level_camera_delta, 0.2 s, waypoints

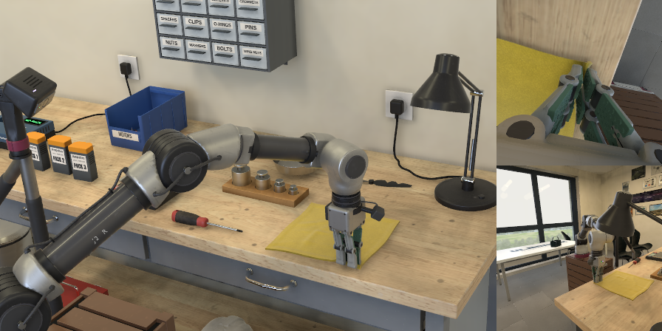R 156 1021 1637, 1 100 0, -60 0 -80, 5. Camera 1942, -3 43 90, 100 7 0

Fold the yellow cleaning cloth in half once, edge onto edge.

R501502501500500500501
